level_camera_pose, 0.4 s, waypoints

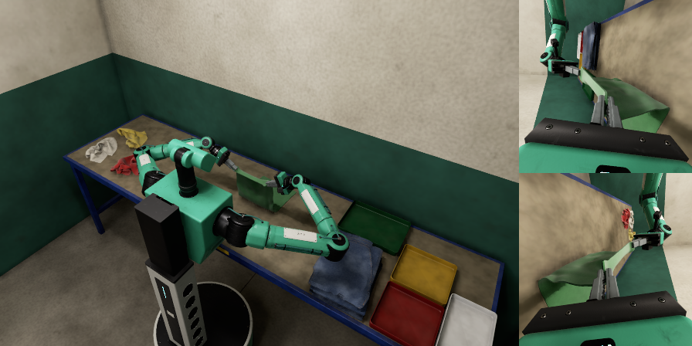R 50 1224 1423, -73 46 50, -38 -89 26, 4. L -136 1222 1550, 73 47 -50, -39 88 26, 6. Base. Camera 1470, 0 63 78, 100 0 0
R513806606427546550462411526004 L466805637573547450461588526006 B500500500

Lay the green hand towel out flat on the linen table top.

R497835583434560546451420534000 L450835615566560454450580534007
